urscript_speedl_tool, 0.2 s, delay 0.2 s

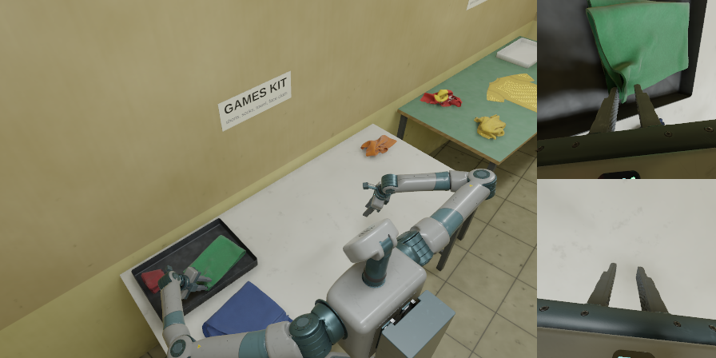R 384 1455 1256, -22 94 27, 38 -17 91, 38. L -376 1575 962, 38 81 45, 52 -59 61, 30. Base. Camera 1625, -4 70 72, 100 6 0

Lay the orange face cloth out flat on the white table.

speedl(in_tool([0.000, 0.000, 0.000, 0.00, 0.00, 0.00]), a=5) # right
rq_move(180) # right
speedl(in_tool([0.009, -0.004, -0.061, 0.00, 0.00, 0.00]), a=5) # left
rq_move(196) # left
set_base([0.000, 0.000, 0.00])
